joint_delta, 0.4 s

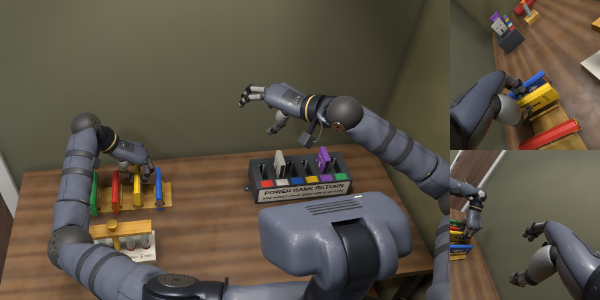R joints 87 21 -64 98 68 -48 18, 559 119 344, 31 45 -84, 38 74 55, 78, tips 15 0 124, 24 93 125, 6 93 125, -10 40 66, -22 39 60. L joints 47 53 -22 66 91 -98 -75, 543 433 81, 0 0 -100, -25 97 0, 10, tips 15 -36 123, 23 -60 125, 7 -61 124, -10 -40 59, -21 -40 54. Torso joints 679. Camera -240 132 1039, 70 5 -72, 11 -99 4

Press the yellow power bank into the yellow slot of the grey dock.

R404472501694105362880501t500500500m501500500r500500500l500500500 L617485413555549433724490t505467483i497520492m499517492r500499498l500498497 T501
